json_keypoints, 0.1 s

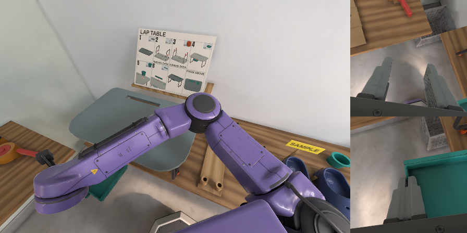R 337 257 234, 38 43 -82, 74 -67 0, 2. L 339 474 401, 52 23 -82, 42 -91 1, 50. Base. Head -16 47. Camera 127 -22 678, 66 -19 -73, -28 -96 0
{"right": {"points": [290.5, 205.8, 332.6, 328.5, 264.3, 234.3, 344.8, 249.5, 234.3]}, "left": {"points": [276.6, 446.9, 499.7, 353.4, 442.7, 401.3, 324.3, 505.9, 400.4]}, "base": [0.0, 0.0, 0.000], "head": [-0.281, 0.819]}

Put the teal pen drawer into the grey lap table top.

{"right": {"points": [295.8, 200.2, 332.4, 334.1, 258.3, 234.1, 349.0, 244.9, 234.1]}, "left": {"points": [276.4, 446.9, 499.7, 353.2, 442.7, 401.3, 324.1, 506.0, 400.5]}, "base": [0.0, 0.0, 0.001]}
